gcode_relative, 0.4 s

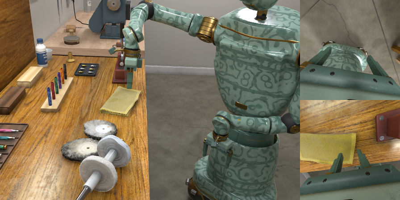R 534 -345 840, 10 4 -99, -72 -69 -10, 44. L 285 -14 496, 0 0 -100, 0 -100 0, 110. Camera 1324 487 1343, -66 -60 -45, -69 73 5

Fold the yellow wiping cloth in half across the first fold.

T1 G91 G1 X-1.4 Y-2.5 Z-24.4 A3.0 B-0.5 C-10.2 S43.9
